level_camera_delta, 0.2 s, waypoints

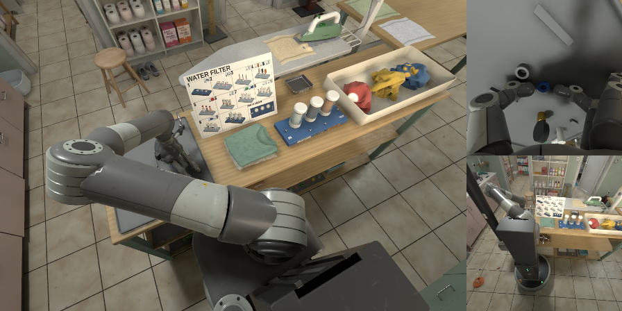R -274 887 464, -4 99 -10, 87 -1 -49, 33, tips 0 -29 157, 30 122 159, 0 27 160, -30 125 156. Base. Head -26 60. Camera 896, 0 87 50, 100 0 0

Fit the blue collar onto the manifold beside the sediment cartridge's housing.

R500502500501501501491t500504500i500497502m500494499r500494505 B500500500
